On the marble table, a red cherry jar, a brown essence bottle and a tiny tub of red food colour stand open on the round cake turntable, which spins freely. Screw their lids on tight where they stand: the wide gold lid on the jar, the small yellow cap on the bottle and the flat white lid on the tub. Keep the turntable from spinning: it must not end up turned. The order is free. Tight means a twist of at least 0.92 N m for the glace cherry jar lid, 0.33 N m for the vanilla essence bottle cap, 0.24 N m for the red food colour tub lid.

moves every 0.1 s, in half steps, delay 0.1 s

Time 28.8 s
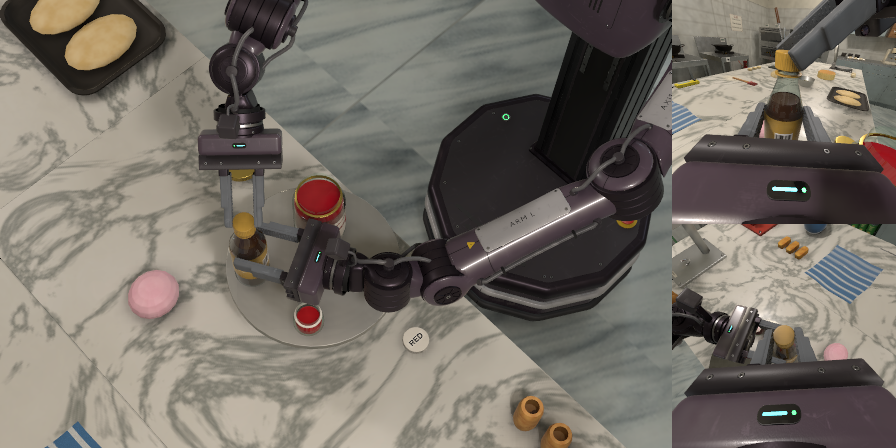C564 R464831410500567426400499500029e502793530 L462848411406508532533500595053e597822423

R502500502500550500500
R502500502500548500500e515490481
R502500502500548500500
R501500504502550500500
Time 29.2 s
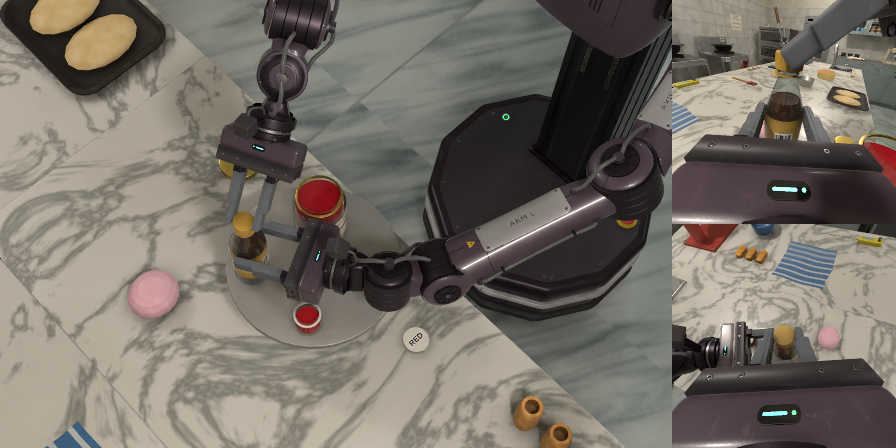C564 R463831411472567431407500537029e502792531 L462848412406508533533500594053e597822423

R501500504500550498500
R501500504500548498500
R503500504500540500500
R503502504500532500515
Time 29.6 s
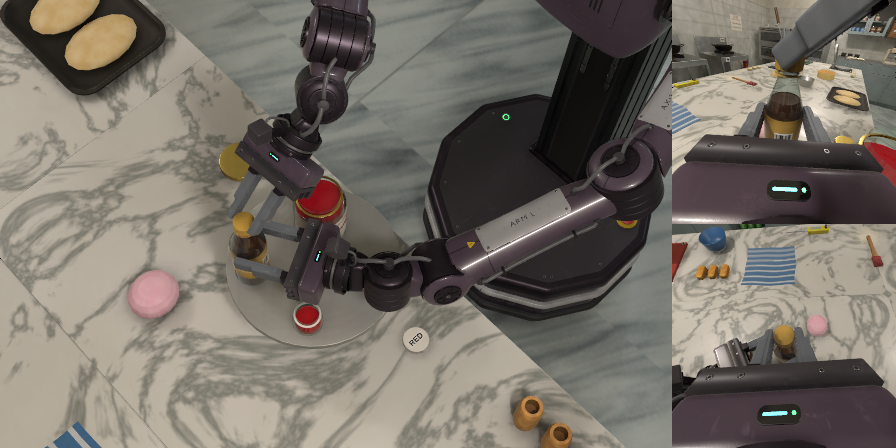C564 R463831411446567449431500572029e509791521 L462848412406508533533500595053e597822423

R503500504500518500500
hold
hold
hold
